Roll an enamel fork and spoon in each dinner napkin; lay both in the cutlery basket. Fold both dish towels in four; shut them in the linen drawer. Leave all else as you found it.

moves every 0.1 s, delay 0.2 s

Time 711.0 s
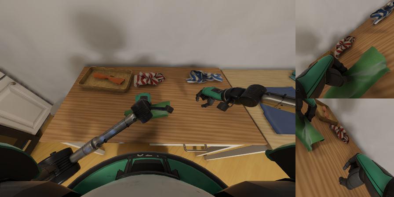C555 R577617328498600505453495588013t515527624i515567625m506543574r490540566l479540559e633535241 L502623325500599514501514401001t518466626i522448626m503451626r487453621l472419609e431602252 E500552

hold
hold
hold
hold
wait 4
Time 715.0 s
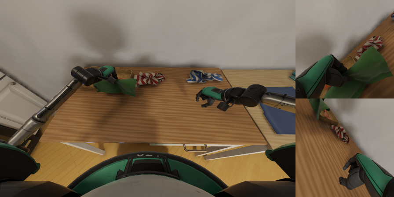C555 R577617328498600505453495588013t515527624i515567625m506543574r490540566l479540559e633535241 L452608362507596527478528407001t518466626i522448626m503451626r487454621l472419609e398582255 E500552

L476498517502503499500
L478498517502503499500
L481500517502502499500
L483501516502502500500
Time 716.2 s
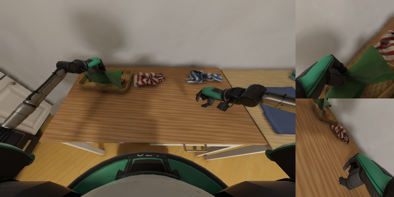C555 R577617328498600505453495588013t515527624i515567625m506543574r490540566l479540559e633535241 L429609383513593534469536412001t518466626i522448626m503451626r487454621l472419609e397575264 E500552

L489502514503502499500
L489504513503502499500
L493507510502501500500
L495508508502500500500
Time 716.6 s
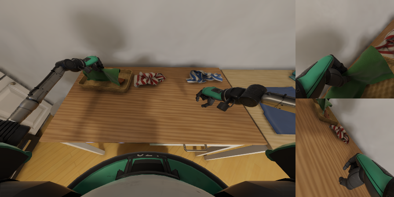C555 R577617328498600505453495588013t515527624i515567625m506543574r490540566l479540559e633535241 L424610390515592537467540414001t518466626i522448626m503451626r487454621l472419609e399575268 E500552

L497509505
L497510503502499500500
L498511502
L499511501501500499500
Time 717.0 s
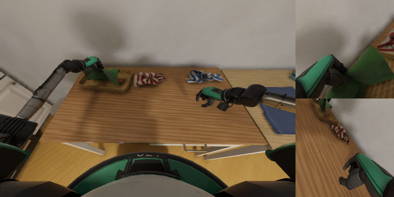C555 R577617328498600505453495588013t515527624i515567625m506543574r490540566l479540559e633535241 L422613393516591539466542416001t518466626i522448626m503451626r487454621l472419609e403576271 E500552

L499507501501500499500
hold
hold
hold
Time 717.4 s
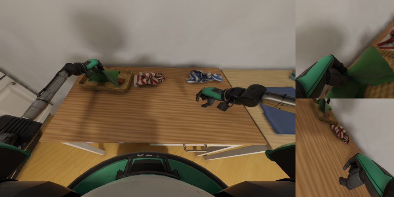C555 R577617328498600505453495588013t515527624i515567625m506543574r490540566l479540559e633535241 L421617394516590541467544416001t518466626i522448626m503451626r487454621l472419609e405578272 E500552

hold
hold
hold
hold
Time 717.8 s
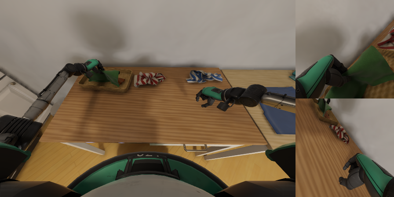C555 R577617328498600505453495588013t515527624i515567625m506543574r490540566l479540559e633535241 L421617394516590541467544416001t518466626i522448626m503451626r487454621l472419609e405578272 E500552

hold
hold
hold
hold
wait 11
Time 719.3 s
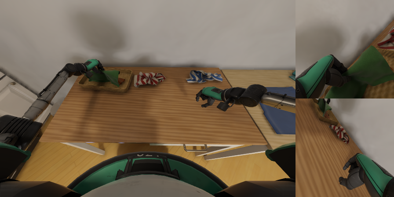C555 R577617328498600505453495588013t515527624i515567625m506543574r490540566l479540559e633535241 L421617394516590541467544416001t518466626i522448626m503451626r487454621l472419609e405578272 E500552

hold
hold
hold
hold
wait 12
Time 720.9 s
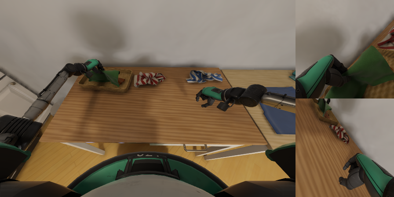C555 R577617328498600505453495588013t515527624i515567625m506543574r490540566l479540559e633535241 L421617394516590541467544416001t518466626i522448626m503451626r487454621l472419609e405578272 E500552

hold
hold
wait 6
L500500496499503501500
L500502491497505501500
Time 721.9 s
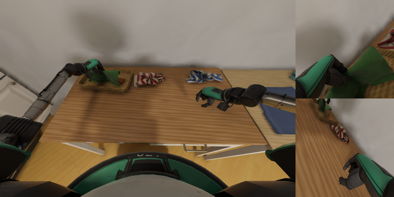C555 R577617328498600505453495588013t515527624i515567625m506543574r490540566l479540559e633535241 L421617394516590541467544416001t518466626i522448626m503451626r487454621l472419609e405578272 E500552

L499503489496506502500
L499503489496506502500
L499503490496506502500
L499504490496505502500
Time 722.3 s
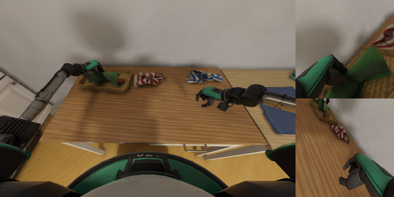C555 R577617328498600505453495588013t515527624i515567625m506543574r490540566l479540559e633535241 L421619391517592536461540417001t518466626i522448626m503451626r487454621l472419609e404577271 E500552

L499505491496504502500
L499506492496503502500
L499507494496502502500
L499507495496501502500
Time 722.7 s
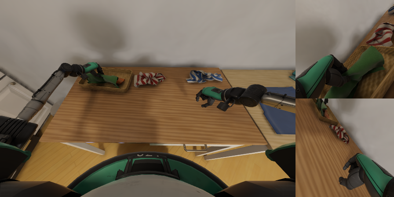C555 R577617328498600505453495588013t515527624i515567625m506543574r490540566l479540559e633535241 L421621387517594530454534418001t518466626i522448626m503451626r487454621l472419609e402577271 E500552

L500507495496501502500
L500507494496501502500e497496500
L500507494497502503500
L499507494497502503500
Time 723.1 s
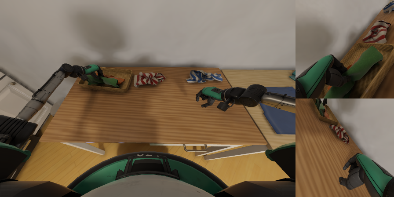C555 R577617328498600505453495588013t515527624i515567625m506543574r490540566l479540559e633535241 L420624384515596524452528417001t518466626i522448626m503451626r487454621l472419609e402576271 E500552

L500508495496502502500
L499507495496501502500
L500504497
hold
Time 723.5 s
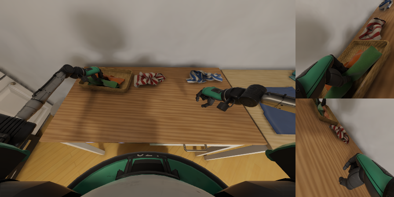C555 R577617328498600505453495588013t515527624i515567625m506543574r490540566l479540559e633535241 L420628382512597519449522417001t518466626i522448626m503451626r487454621l472419609e402575271 E500552

hold
hold
hold
hold
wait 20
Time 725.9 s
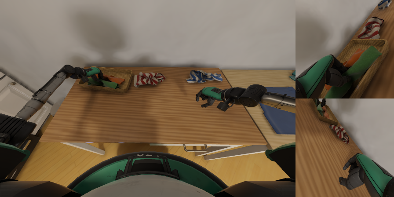C555 R577617328498600505453495588013t515527624i515567625m506543574r490540566l479540559e633535241 L420628381511598518449521417001t517466626i522448626m503451626r487454621l472419609e402575271 E500552

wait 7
L501501503498499501500
L501502507497498502500
L502503509497498502500
L501503507497498502500
L501504506497498502500
L500504505
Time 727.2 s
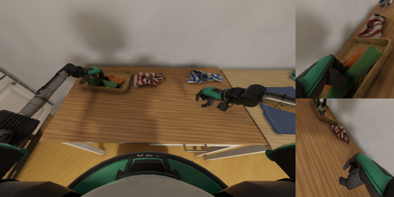C555 R577617328498600505453495588013t515527624i515567625m506543574r490540566l479540559e633535241 L420629383509598515450517415001t517466626i522448626m503451626r487454621l472419609e404574274 E500552

L501505504498499501500
L500506503
L500507503498499502500
L501507502
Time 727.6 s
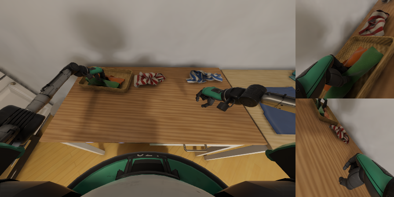C555 R577617328498600505453495588013t515527624i515567625m506543574r490540566l479540559e633535241 L420631385507599511452513414001t517466626i522448626m503451626r487454621l472419609e406574278 E500552

L501506502498500501500
L500505502498500501500
L500503501
L500502500
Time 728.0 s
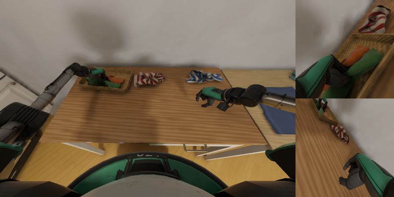C555 R577617328498600505453495588013t515527624i515567625m506543574r490540566l479540559e633535241 L420634386505599509452510413001t517466626i522448626m503451626r487453621l472419609e409574280 E500552

hold
hold
hold
hold
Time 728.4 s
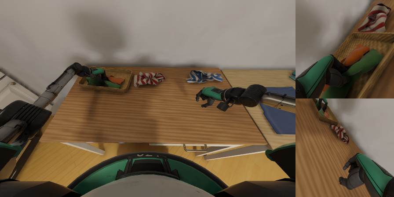C555 R577617328498600505453495588013t515527624i515567625m506543574r490540566l479540559e633535241 L421635387505600508452509413001t517466626i522448626m503451626r487453621l472419609e410573282 E500552

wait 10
L500503500498499501500
L500504500496499502500t498492497i499502499m500499499r500496501l500501500
L500504499t498503498i500489501m500487500r499485502l500504500
L499503498t498512499i500483501m501481500r500477501l500505500
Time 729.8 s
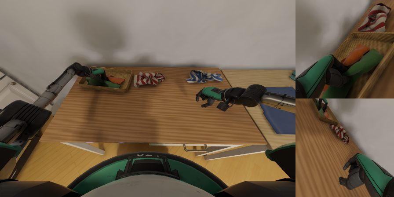C555 R577617328498600505453495588013t515527624i515567625m506543574r490540566l479540559e633535241 L420635387504600507452508413001t517466626i522448626m503451626r487453621l472419609e410573282 E500552

L499501498t498515499i500482500m501478500r500479499
L499499498t499512500i500486498m500486499r500486500
L499498499t500505500i500493498m500493499r501494499l501501500
L499497499
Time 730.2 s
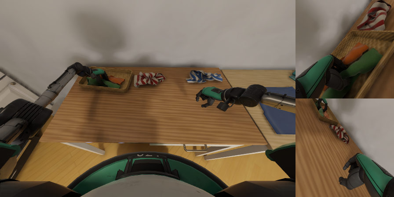C555 R577617328498600505453495588013t515527624i515567625m506543574r490540566l479540559e633535241 L420636386503600504452505412026t515474625i521433627m504434626r487433622l472423609e411573282 E500552

L500494500
L500491500
L500486500i500501500
L500482499
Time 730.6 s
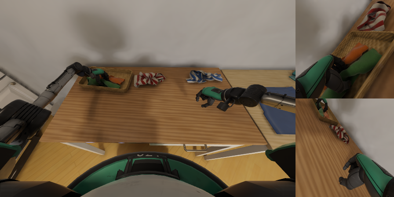C555 R577617328498600505453495588013t515527624i515567625m506543574r490540566l479540559e633535241 L420635386503600504453505412038t515480624i521426625m504427625r488427622l473424609e410573282 E500552

L500478499
L500477500
L500485500
L500494500
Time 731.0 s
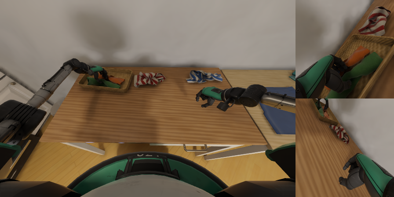C555 R577617328498600505453495588013t515527624i515567625m506543574r490540566l479540559e633535241 L420629386503600505453505412037t515480625i521427625m504427625r488427621l473424609e407571280 E500552

hold
hold
R493498506501494500500 L502494498
R487496513502489500500 L504488497501499500500
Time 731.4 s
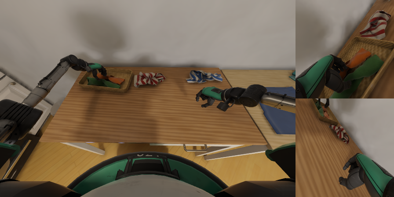C555 R577617328498600505453495588013t515527624i515567625m506543574r490540566l479540559e633535241 L420625386503600505453505412037t515479625i521427625m504427625r488427621l473424609e406570280 E500552

R483495516503486499500 L505484497
R483496516503486499500 L505484497500498499500
R482496516502486499500 L506484496500498499500
R481496518502486499500 L509487494501498499500
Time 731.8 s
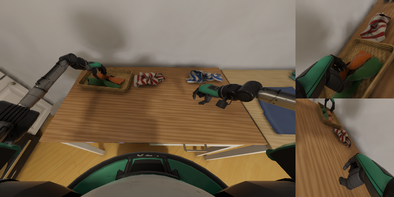C555 R572616332498600507442493581013t515527624i515567625m506543574r490540566l479540559e632539244 L421621385503600505453506412037t515479625i521427625m504427625r488427621l473424609e404570279 E500552

R477496520503486498500 L513490491501497500500e490498491
R473497523504486497500 L518493488501496500500e490499489
R470497525504487497500 L523495485500496499500e491501488
R469497527504487497500e482520534 L526496483500496499500
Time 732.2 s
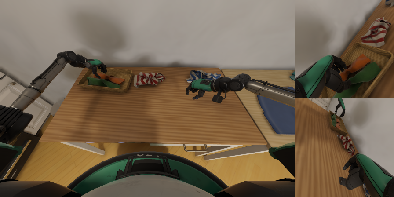C555 R564615339498600510427492567013t515527624i515567625m506543574r490540566l479540559e629547252 L425615382503600507456507410037t515479625i521427625m504427625r488427621l473424609e400569276 E500552

R468498528504486497500 L526497481500495499500
R467498528504486497500 L526496481501495500500
R467498526504486497500 L526496481501495500500
R467498526504486497500 L526496481500495500500
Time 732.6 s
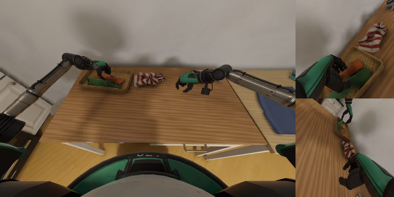C555 R551614350500599515415492551013t515527624i515567625m506543574r490540566l479540559e622556266 L435613376503600508463508408037t515479625i521427625m504427625r488427621l473424609e397570271 E500552

R468498527504486497500 L526496481500495499500
R468498527504487497500 L527497482501496499500
R468497527504487497500 L527497483501496499500
R469497525504487498500 L525497484500496500500
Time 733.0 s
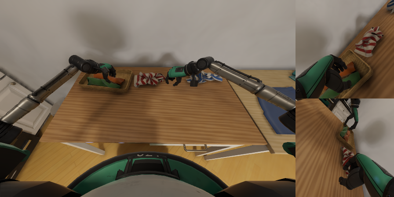C555 R538613362500598519406494533013t515527624i515567625m506543574r490540566l479540559e610562280 L446612368503600509470509405037t515479625i521427625m504427625r488427621l473424609e396572267 E500552

R479498516503492499500 L516498489500497500500
R492499506501497499500
hold
L501499500
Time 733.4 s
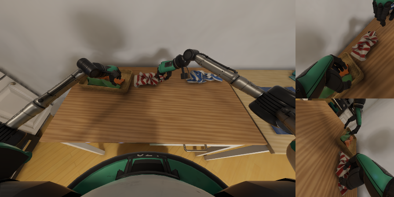C555 R526612371499597524401496516013t515527624i515567625m506543574r490540566l479540559e598564290 L455611362503599510475511404037t515479625i521427625m504427625r488427621l473424609e397574266 E500552

B500499500
B501491500
B503477500
B505462499
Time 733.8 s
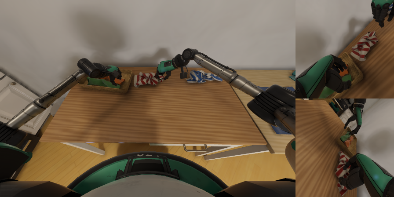C555 R526612371500597524401496516013t515527624i515567625m506543574r490540566l479540559e597564290 L456611362503599510475511404037t515479625i521427625m504427625r488427621l473424609e397574266 E500552

B507453499
B507450499
B506455499
B504466500
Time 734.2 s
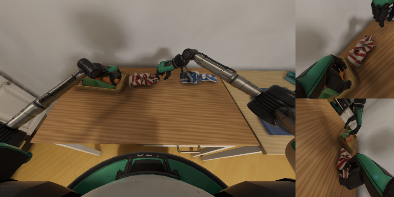C555 R526612371500597524401496516013t515527624i515567625m506543574r490540566l479540559e598564291 L456611362503599510475511404037t515479625i521427625m504427625r488427621l473424609e398574266 E500552

B503483500
hold
hold
hold
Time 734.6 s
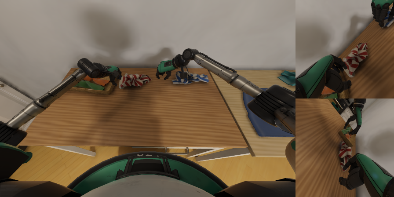C555 R525613371499597524401495516013t515527624i515567625m506543574r490540566l479540559e595564290 L455611362502599510475510404037t515479625i521427625m504427625r488427621l473424609e395574266 E500552

hold
hold
hold
hold
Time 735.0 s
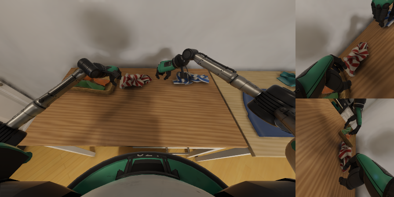C555 R526612371500597524401496516013t515527624i515567625m506543574r490540566l479540559e598564290 L456611362503599510475511404037t515479625i521427625m504427625r488427621l473424609e398574266 E500552

hold
Li500499501
Lt500506501i499492502m500507497r500503499l500501500
Lt500517502i497481502m501521483r500517490l502512498
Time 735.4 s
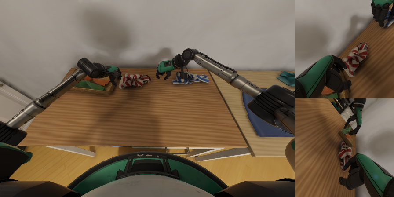C555 R526612371500597524401496516013t515527624i515567625m506543574r490540566l479540559e598564290 L456611362503599510475511404037t515479625i521427625m504427625r488427621l473424609e398574266 E500552

Lt500527500i495475500m502529462r502532470l505529486
Lt500526497i495476496m501520461r502529452l507536464
Lm501508469r502515459l504523456
Lm501502488r501502476l501508467
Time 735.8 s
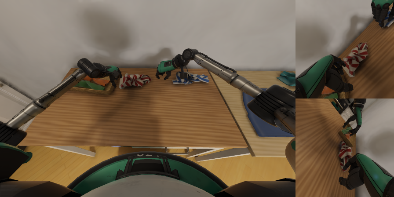C555 R526612371500597524401496516013t515527624i515567625m506543574r490540566l479540559e597564290 L456611362503599510475511404052t515495626i519409627m505448607r488446610l475438606e397574266 E500552

Lm501501494r500499492l500499485
Li500499500m500500497r500499497
hold
Lr500500499l500500499
